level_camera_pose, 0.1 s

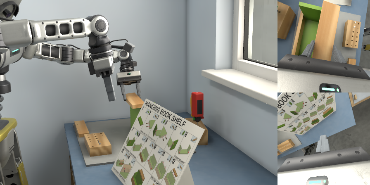R -87 263 1125, 18 98 0, 1 0 -100, 0. L -43 419 1773, 15 85 -51, -98 5 -21, 57. Base. Camera 613, -1 22 98, 100 3 0
R478566531518598500501500400000 L489605693515585449402505479057 B500500500

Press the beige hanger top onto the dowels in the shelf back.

R479566532518598500501500400000 L489610693512586450402501479047
